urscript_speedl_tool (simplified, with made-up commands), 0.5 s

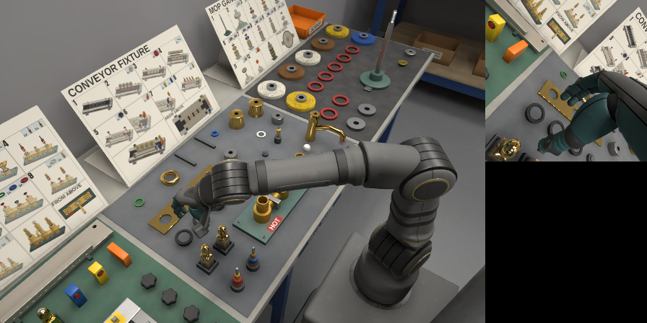R -110 648 452, 1 100 0, -78 0 63, 57, tips 13 3 106, 20 72 106, 5 74 105. Base. Camera 779, 0 72 69, 100 1 0

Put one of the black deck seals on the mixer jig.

speedl(in_tool([-0.007, 0.056, 0.090, 0.00, 0.00, -0.66]), a=5)
rq_move(78)
set_thumb([0.000, 0.011, 0.001])
set_index([0.000, 0.001, 0.000])
set_middle([0.000, -0.001, 0.001])
set_base([0.000, 0.000, 0.000])
